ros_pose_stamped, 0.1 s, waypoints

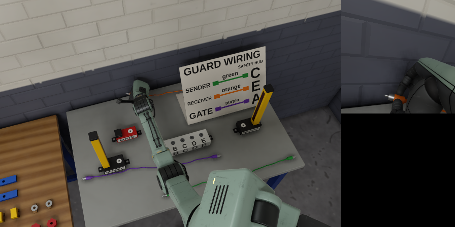R 701 -559 53, 47 -10 -88, 22 -95 23, 1, tips 23 40 129, 25 68 131, 8 54 75, -14 52 67. Base. Camera 98 188 1376, 24 -47 -85, -89 -45 -1
pose: {position: {x: 0.7012, y: -0.5588, z: 0.0535}, orientation: {x: 0.959, y: 0.137, z: 0.234, w: 0.085}}
gripper: {position: 0.0015}
thumb: {thumb_x: 0.0227, thumb_y: 0.0402, thumb_z: 0.1287}
index: {index_x: 0.0249, index_y: 0.0678, index_z: 0.1311}
middle: {middle_x: 0.0080, middle_y: 0.0537, middle_z: 0.0755}
ring: {ring_x: -0.0136, ring_y: 0.0519, ring_z: 0.0669}
base: {forward: 0.0000, left: 0.0000, turn_left: 0.000}

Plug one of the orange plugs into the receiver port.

pose: {position: {x: 0.7502, y: -0.5006, z: 0.1335}, orientation: {x: 0.935, y: 0.218, z: 0.239, w: 0.144}}
gripper: {position: 0.0000}
thumb: {thumb_x: 0.0232, thumb_y: 0.0498, thumb_z: 0.1235}
index: {index_x: 0.0261, index_y: 0.0582, index_z: 0.1259}
middle: {middle_x: 0.0081, middle_y: 0.0534, middle_z: 0.0754}
ring: {ring_x: -0.0135, ring_y: 0.0513, ring_z: 0.0673}
base: {forward: -0.0001, left: 0.0000, turn_left: 0.000}
